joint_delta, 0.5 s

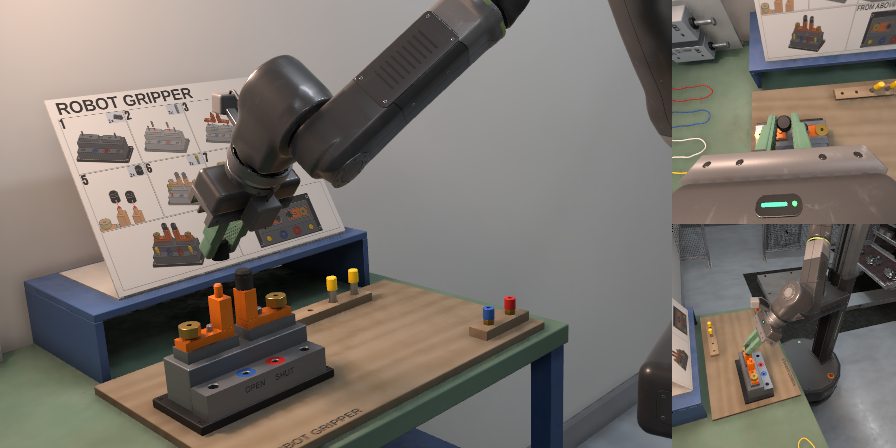R joints -46 41 86 -55 44 -81, 600 324 1063, 63 -16 -76, -24 -97 0, 20. Torso joints 515. Base. Camera -28 998 1308, 55 -80 -25, -83 -55 -6

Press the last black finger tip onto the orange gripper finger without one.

R493524496483491529480 B500500500
